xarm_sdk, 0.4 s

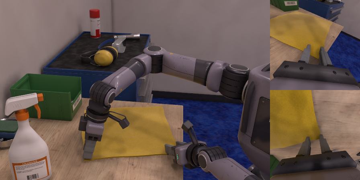R 465 -468 24, 23 -12 -97, 51 86 2, 32. L 229 -321 21, -19 -88 -43, -97 22 -2, 32. Camera 828 255 629, -54 -72 -44, -80 60 1
right.set_servo_cartesian([464.7, -467.8, 23.7, 179.1, 15.0, 149.2])
right.set_gripper_position(292)
left.set_servo_cartesian([228.6, -321.3, 21.3, -177.4, -64.6, -105.2])
left.set_gripper_position(288)

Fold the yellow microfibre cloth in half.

right.set_servo_cartesian([464.0, -468.6, 17.4, 179.6, 14.9, 149.8])
left.set_servo_cartesian([228.7, -321.4, 20.6, -177.6, -64.6, -105.0])
